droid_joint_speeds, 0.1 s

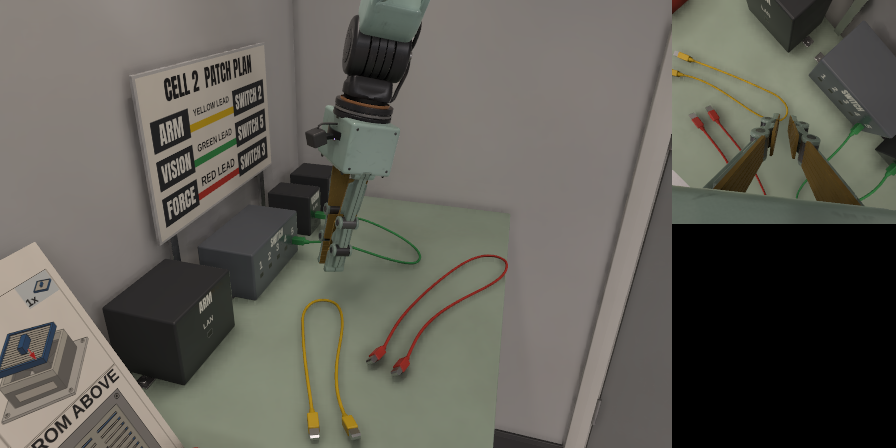R joints 48 43 102 21 35 -104, 615 -538 96, 17 12 -98, 63 -78 2, 18. Torso joints 140. Base. Camera 367 200 525, 28 -86 -43, -95 -31 0

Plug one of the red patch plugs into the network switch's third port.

[-0.02, -0.11, 0.27, 0.05, -0.03, -0.69, 0.90, 0.000, 0.000, 0.000, 0.00]
